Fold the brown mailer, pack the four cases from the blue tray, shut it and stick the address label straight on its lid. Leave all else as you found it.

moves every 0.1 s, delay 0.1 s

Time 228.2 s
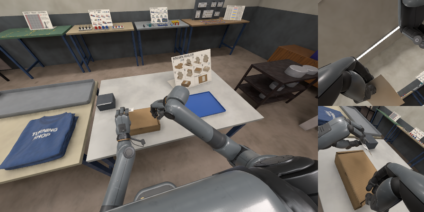C549 R498624336496599489429506571006t518539620i525559623m506564623r486567621e582612276 L456618341481529594506596472000t517457622i524447624m506445624r487453618e452623200 E486549

R501500526505484506500m500501500 L542517502503502501500e471506526
R499502527505484506500 L524519502e475503524
R496503526505484506500 L507519501t505475487m500514491e479501517
R493503524506484506500 L501518500500501500500e481500513
R490503523506484506500 L499518500e484499513
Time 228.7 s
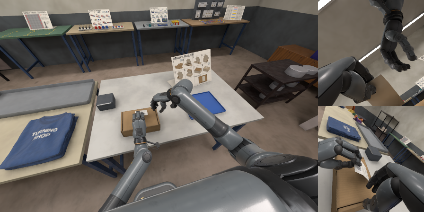C549 R497625350488599496411491545024t516527624i525567625m506567624r486567621e584608282 L474627341483524596504597476000t517457622i524447624m506445624r487453618e438625211 E486549

R485504519506484506500 L499518500e490499510
R481506516506484506500 L500517500e496500507
R479507510505484505500 L500510500
R479507505505485505500
R486504501503491504500
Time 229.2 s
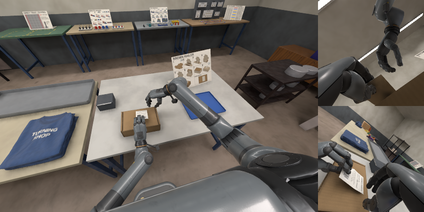C549 R488628360477597501404477514024t516527624i525567625m506567624r486567621e577605292 L474635341484524596504597476000t517457622i524447624m506446624r487453618e434625216 E486549

R495501500501497501500
hold
hold
hold
hold
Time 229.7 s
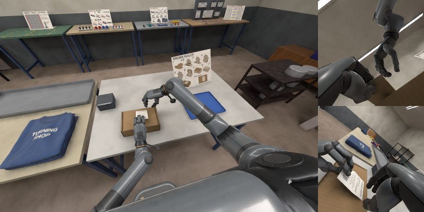C549 R485629361474597501404474506024t516527624i525567625m506567624r486567621e574605294 L474635342484524596504597476000t517457622i524447624m506446624r487453618e434625216 E486549

hold
L500501501
hold
hold
hold
R488501497499497496500 L500499500500499500500
